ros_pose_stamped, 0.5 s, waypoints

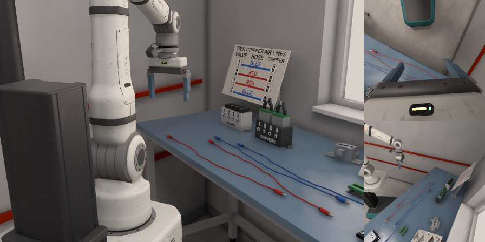R 432 61 278, -1 -1 -100, -1 100 -1, 110. Base. Camera -614 -503 539, 86 43 -28, 44 -90 -2
pose: {position: {x: 0.4318, y: 0.0615, z: 0.2780}, orientation: {x: 0.005, y: -1.000, z: 0.003, w: 0.004}}
gripper: {position: 0.1100}
base: {forward: 0.0000, left: 0.0000, turn_left: 0.000}

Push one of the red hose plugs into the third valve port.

pose: {position: {x: 0.4253, y: 0.0558, z: 0.2819}, orientation: {x: 0.004, y: -1.000, z: 0.000, w: 0.000}}
base: {forward: 0.0220, left: 0.0030, turn_left: 0.212}
